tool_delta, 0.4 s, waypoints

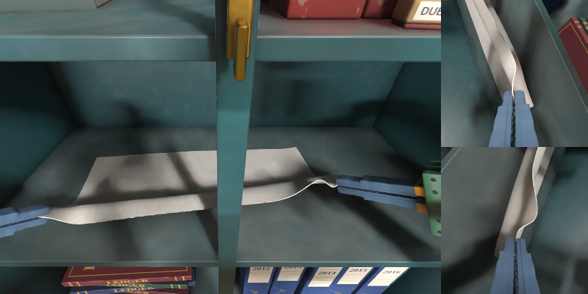R 197 259 238, -54 51 67, -32 -86 40, 2. L -257 266 188, 43 56 71, -27 83 -49, 2. Head 0 38. Camera 352, 0 61 79, 100 0 0

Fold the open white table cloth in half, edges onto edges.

R476556511483475511498 L470444508520476488498
